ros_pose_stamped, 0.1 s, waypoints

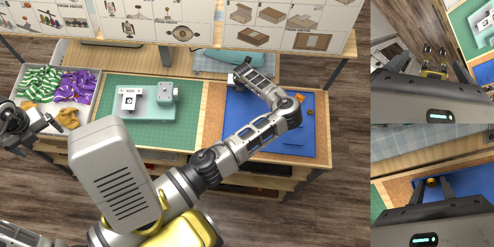R 319 -615 19, 18 -17 -97, -71 -71 0, 40. L 386 118 422, 0 0 -100, 0 -100 0, 110. Base. Camera -152 -64 1236, 36 -20 -91, -60 -80 -7
right_pose: {position: {x: 0.3191, y: -0.6153, z: 0.0195}, orientation: {x: 0.916, y: -0.381, z: 0.115, w: 0.045}}
right_gripper: {position: 0.0401}
left_pose: {position: {x: 0.3863, y: 0.1183, z: 0.4219}, orientation: {x: 1.000, y: 0.001, z: 0.001, w: 0.000}}
left_gripper: {position: 0.1100}
base: {forward: 0.0000, left: 0.0000, turn_left: 0.000}

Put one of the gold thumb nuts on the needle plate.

right_pose: {position: {x: 0.3191, y: -0.6154, z: 0.0196}, orientation: {x: 0.916, y: -0.383, z: 0.112, w: 0.042}}
left_pose: {position: {x: 0.3861, y: 0.1173, z: 0.4220}, orientation: {x: 1.000, y: 0.001, z: 0.001, w: 0.000}}
base: {forward: -0.0007, left: -0.0001, turn_left: 0.000}
